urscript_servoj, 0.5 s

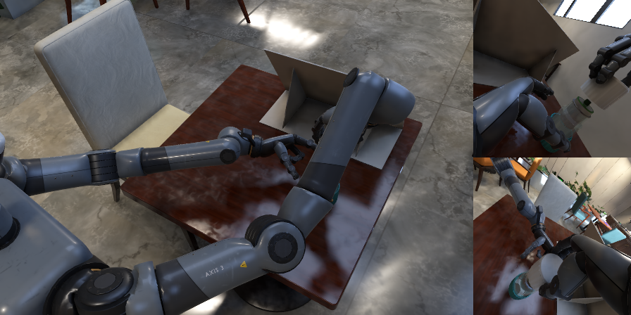R joints 72 47 -23 50 91 -101 -60, 682 -301 966, 0 0 -100, 22 98 0, 58, tips 16 9 124, 27 84 125, 6 84 125, -13 42 56. L joints 56 5 -45 61 67 -19 56, 689 -235 848, -11 -96 -26, -99 11 0, 94, tips 17 9 123, 29 -102 125, 6 -102 125, -13 -40 67. Torso joints 504. Camera 50 -562 1692, 49 44 -75, 61 -79 -7
servoj([1.2612, 0.8241, -0.4047, 0.8813, 1.5798, -1.7683, -1.0418]) # right
rq_move(101) # right
set_thumb([0.016, 0.009, 0.124]) # right
set_index([0.027, 0.084, 0.125]) # right
set_middle([0.006, 0.084, 0.125]) # right
set_ring([-0.013, 0.042, 0.056]) # right
servoj([0.9746, 0.0884, -0.7899, 1.0618, 1.1757, -0.3310, 0.9841]) # left
rq_move(5) # left
set_thumb([0.017, 0.009, 0.123]) # left
set_index([0.029, -0.102, 0.125]) # left
set_middle([0.006, -0.102, 0.125]) # left
set_ring([-0.013, -0.040, 0.067]) # left
set_torso([0.504])

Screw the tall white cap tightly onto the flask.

servoj([1.1599, 0.8285, -0.3930, 0.9628, 1.5790, -1.7191, -1.0431]) # right
rq_move(139) # right
set_thumb([0.021, 0.046, 0.116]) # right
set_index([0.026, 0.065, 0.123]) # right
set_middle([0.006, 0.065, 0.120]) # right
set_ring([-0.013, 0.043, 0.056]) # right
servoj([1.0924, -0.0428, -0.8831, 0.8381, 1.2927, -0.2163, 0.9355]) # left
rq_move(40) # left
set_thumb([0.017, -0.001, 0.124]) # left
set_index([0.028, -0.095, 0.125]) # left
set_middle([0.006, -0.094, 0.125]) # left
set_torso([0.505])
